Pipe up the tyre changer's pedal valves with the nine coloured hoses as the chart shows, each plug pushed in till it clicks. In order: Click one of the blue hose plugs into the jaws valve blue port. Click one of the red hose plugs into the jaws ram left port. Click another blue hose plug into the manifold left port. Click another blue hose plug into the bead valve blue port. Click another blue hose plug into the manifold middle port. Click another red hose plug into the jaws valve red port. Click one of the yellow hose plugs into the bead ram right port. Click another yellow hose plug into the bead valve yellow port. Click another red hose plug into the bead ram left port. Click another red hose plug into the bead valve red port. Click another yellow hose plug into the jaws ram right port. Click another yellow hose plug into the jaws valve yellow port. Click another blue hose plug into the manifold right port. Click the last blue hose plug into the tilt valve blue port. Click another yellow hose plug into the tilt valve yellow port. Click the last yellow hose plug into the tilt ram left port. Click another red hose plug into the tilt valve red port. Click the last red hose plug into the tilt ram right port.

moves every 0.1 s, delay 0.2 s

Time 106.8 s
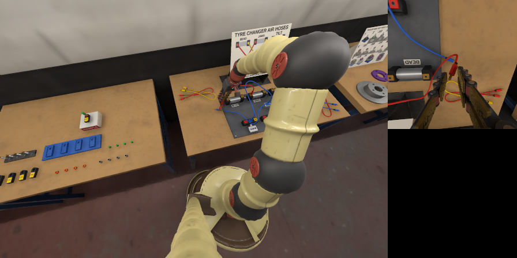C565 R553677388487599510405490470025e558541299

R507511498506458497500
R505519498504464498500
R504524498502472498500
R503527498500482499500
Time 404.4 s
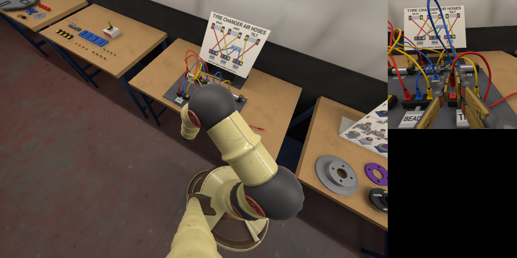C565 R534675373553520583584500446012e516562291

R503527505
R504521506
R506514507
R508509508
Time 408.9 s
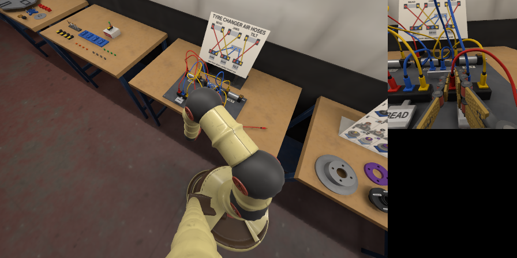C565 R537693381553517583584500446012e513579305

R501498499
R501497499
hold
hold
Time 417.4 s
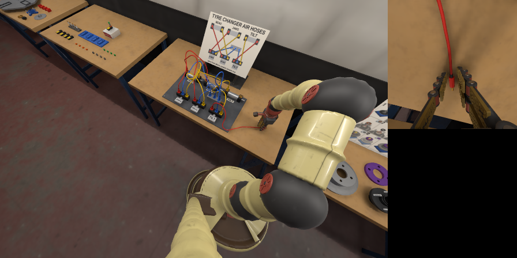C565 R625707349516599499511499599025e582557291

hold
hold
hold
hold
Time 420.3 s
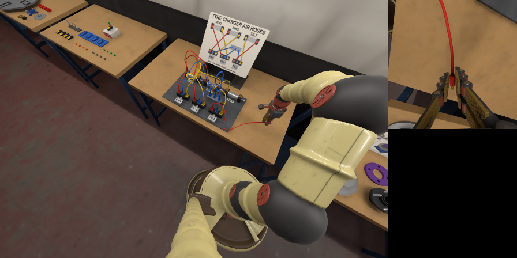C565 R623686348516599498511500599012e576547281

R489447511503516519500
R488446517506521525500
R487449519509523528500
R486451521512523528500
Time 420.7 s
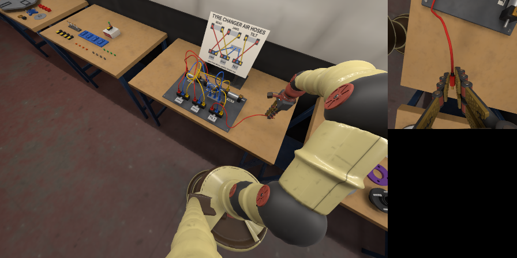C565 R620667352499600501526499596012e576542276

R485452523514523526500
R482458527516523525500
R480466530518523523500
R479477535520522522500
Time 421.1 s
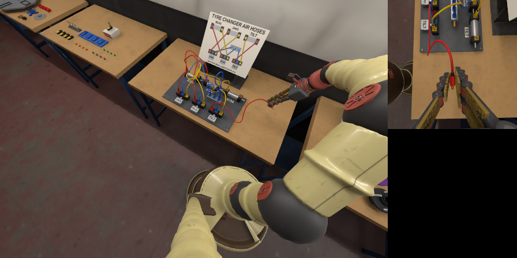C565 R615651359470594519552500585012e579539272

R478485539521522520500
R479496539522522518500
R481505536523523516500
R485517529524523514500
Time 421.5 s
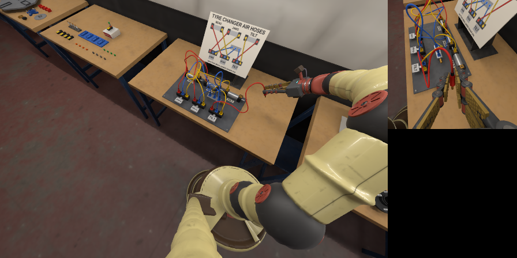C565 R607641374456574551575500566012e579539268

R489526523524522512500
R492535519524521510500
R494540517523520508500
R496543516519517505500
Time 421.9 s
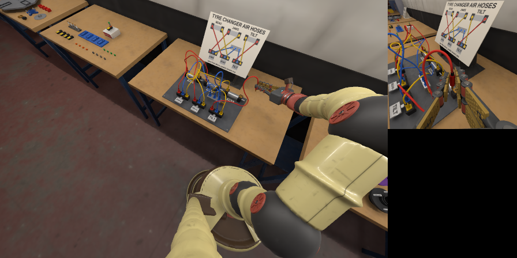C565 R601647387464544582591500540012e578545269

R497542515513512503500
R497536513506507501500
R497529511
R498517506501501500500
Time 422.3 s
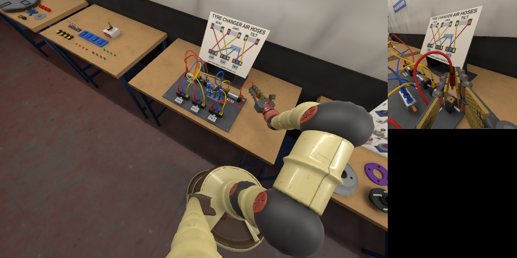C565 R599665395482517597598500518012e581562279

R498507501
hold
R499498499
Re496505495
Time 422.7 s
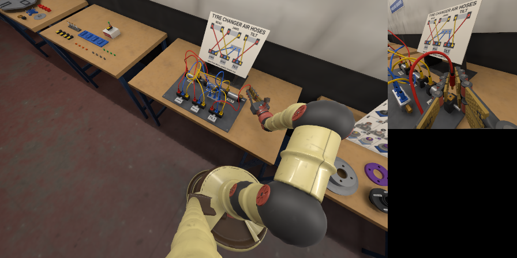C565 R599672397483516597599499517012e583569285

Re496505495
hold
hold
hold
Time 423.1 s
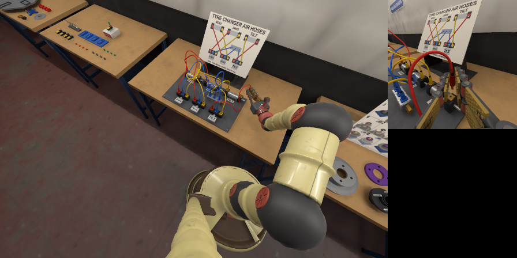C565 R599671397483516597599500517012e582570284

hold
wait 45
R496511500
R493523501
R493529503
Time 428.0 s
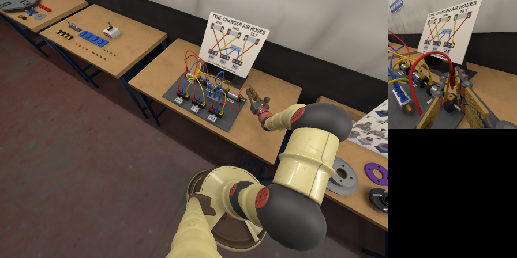C565 R599671397484516597599499517012e582570284

R496522506
R497515508
R497509509
R497505510
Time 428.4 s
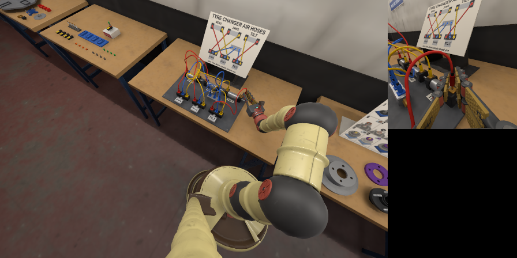C565 R596682399483516597599499517012e584577289

R498503510
R499501507
R499500503
hold
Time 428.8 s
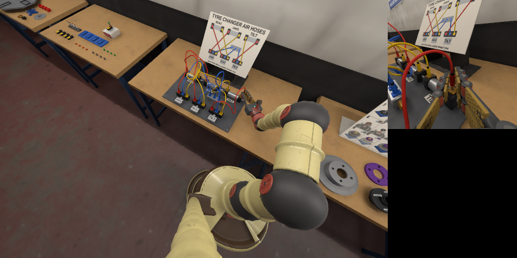C565 R595685404483516597599499517012e584581293

hold
R500498499
hold
hold
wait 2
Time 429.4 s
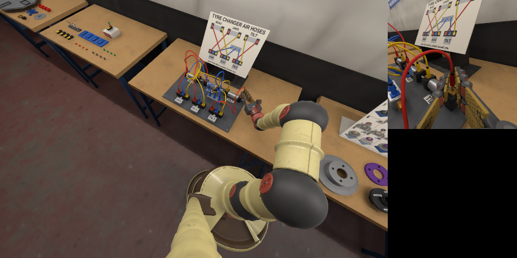C565 R595685404483516597599499517012e584581293

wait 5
R500499499
R500501499
R500502499
R499502499
R499501499
R500501499
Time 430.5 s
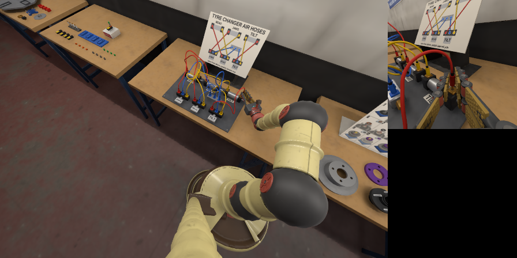C565 R595686404483516597599499517012e584582294

hold
hold
hold
hold
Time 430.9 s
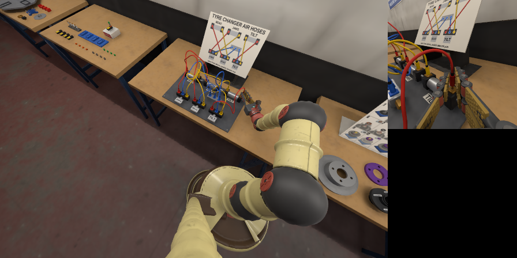C565 R595687405483516597599499517012e584583294

R499501498
R499502498
hold
hold
R500500498
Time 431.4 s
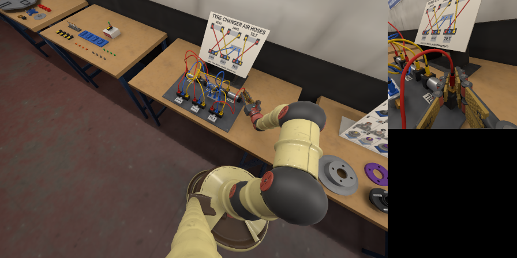C565 R595688405484516597599499517012e584583295

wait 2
R500504498
R500507499
R500510499
R500510499
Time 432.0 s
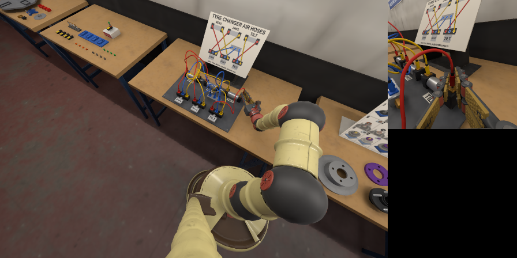C565 R596688405483516597599499517012e585584295

hold
hold
hold
R500506498
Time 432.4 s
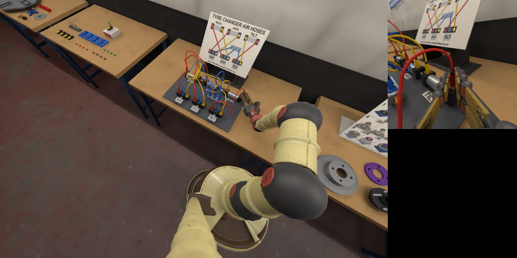C565 R596690406483515597599499517012e586586297

hold
hold
R500503499
R500500499
R500498499
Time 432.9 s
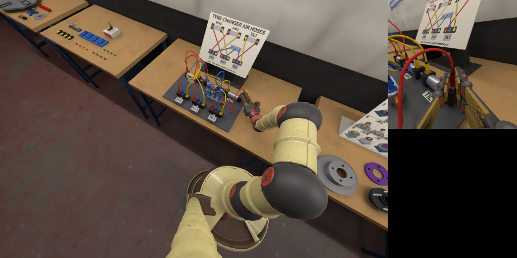C565 R596690406483514597599499517012e586587297

R500497499
hold
hold
hold
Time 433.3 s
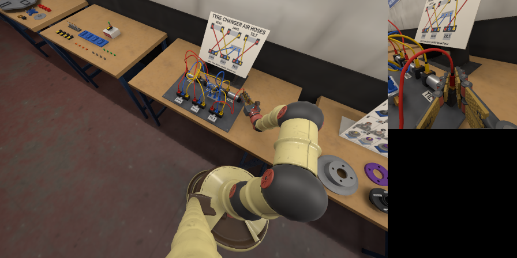C565 R595690405483516597599499517012e585585296

R500498499500500500515
R500499499500500500509
hold
hold
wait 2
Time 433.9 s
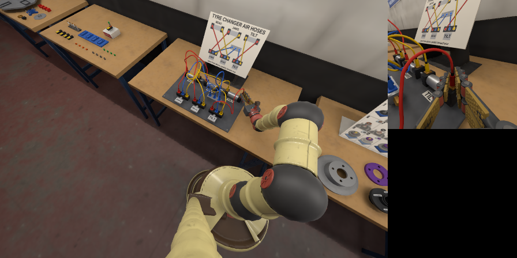C565 R595690405483516597599499517012e585585296

hold
hold
R500498498
R501496492
R502494485
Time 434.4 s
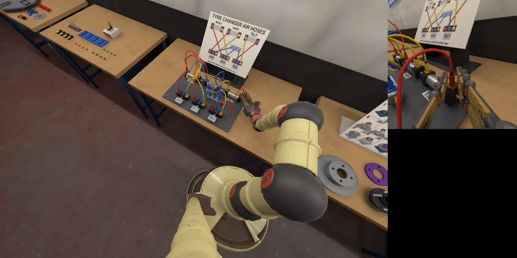C565 R595690405483517597599499517021e585585296

R504487475499500500500
R506480466498499500500e499480474
R508470456496498499500
R508464449494496499504
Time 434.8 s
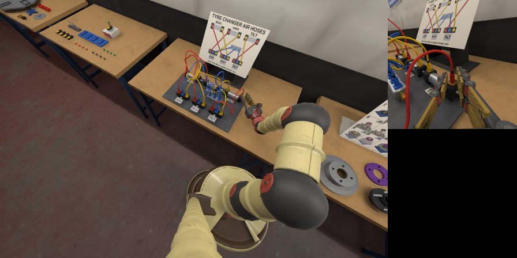C565 R597687398484517597599500517021e585582292

R506458447490493498500
R503456448487490497500
R501456453486489496500
R499461459486489496500
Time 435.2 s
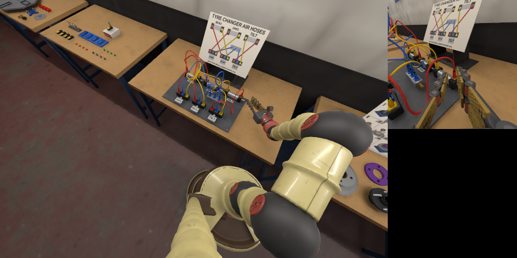C565 R599676381479525594598500521021e583566276

R499468467488491496500
R500475474491492497500
R500485485
hold
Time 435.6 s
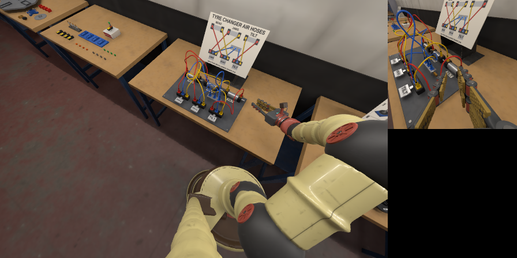C565 R599659363469544584594500535025e575548260

R499498499499499500500
hold
hold
hold
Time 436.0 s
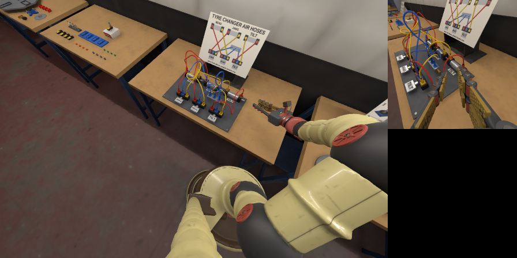C565 R599657361467547582593500538025e573545257

R500499499
hold
hold
hold
